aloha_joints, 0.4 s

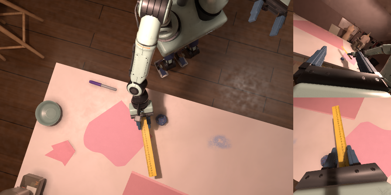R joints 111 -13 65 129 96 18 65, 350 -451 1003, 66 -24 -72, -34 -94 0, 33. L joints -15 -42 -14 147 75 42 87, 244 96 1240, 61 -79 -3, -74 -58 33, 94. Torso joints 340. Camera 340 -429 2025, -9 5 -99, 48 88 0
[-0.257, -0.726, -0.246, 2.564, 1.308, 0.740, 1.516, 1.00, 1.943, -0.226, 1.143, 2.251, 1.682, 0.311, 1.138, 0.35, 0.340]

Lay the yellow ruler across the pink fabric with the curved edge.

[-0.255, -0.729, -0.245, 2.565, 1.308, 0.739, 1.517, 1.00, 1.908, 0.174, 0.875, 1.916, 0.862, 0.618, 1.286, 0.25, 0.340]
